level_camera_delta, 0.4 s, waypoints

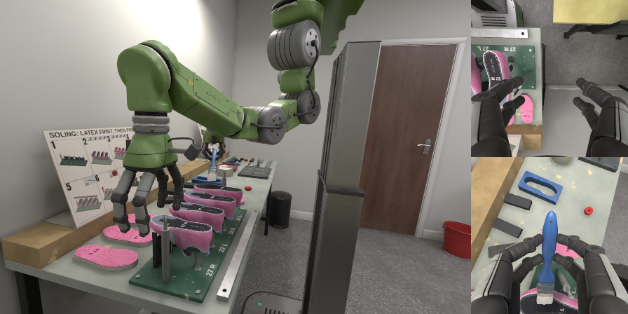R -91 187 1006, 1 87 49, 99 -7 11, 17, tips 19 -16 146, 18 17 146, -18 12 146, -18 -18 146. L -143 184 375, 0 100 0, -25 0 -97, 84, tips 18 50 146, 18 -50 146, -18 -51 146, -18 50 146. Base. Camera 1219, 1 18 98, 100 -5 0

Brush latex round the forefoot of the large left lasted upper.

R505528451498494499485t500529484i501461476m501463478r501536480 L501500500500500500501t500500500i500499500m500500500r500501500 B500500500
